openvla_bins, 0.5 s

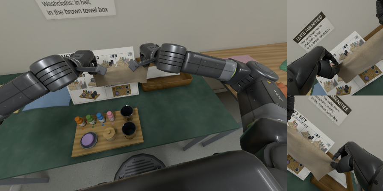R 0 -151 508, -15 23 96, -32 -93 17, 0, tips 15 37 124, 17 55 124, 6 45 63, -10 43 56, -22 42 51. L -212 -117 481, -3 21 98, 5 98 -21, 0, tips 14 -34 124, 17 -53 124, 7 -45 63, -11 -43 56, -22 -42 51. Base. Head -12 52. Camera 596, 0 -60 -80

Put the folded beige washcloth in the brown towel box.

128 128 128 128 128 128 0 128 128 128 128 128 128 128 128 128 128 128 128 128 128 128 128 128 128 128 128 128 1 128 128 128 128 128 128 128 128 128 128 128 128 128 128 128 143 29 121 128 128
